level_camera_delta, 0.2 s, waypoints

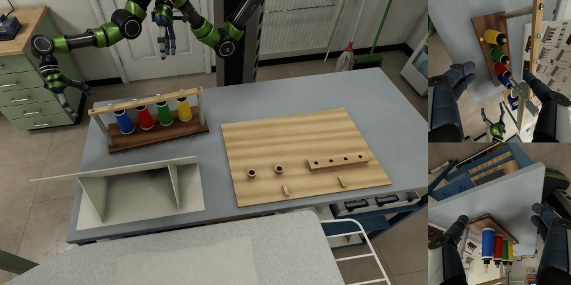R -569 718 759, 42 91 -6, 13 1 99, 110, tips 0 -65 146, 12 62 147, -12 63 147. L -189 532 810, -4 90 -44, -6 -44 -90, 83, tips 0 51 145, 12 -49 146, -12 -50 147. Base. Camera 813, -3 80 60, 100 4 0

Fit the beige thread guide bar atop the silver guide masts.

R500500500500500500501t500500500i500500500m500500500 L513504526494505501506t500503500i500497500m500497500 B500500500
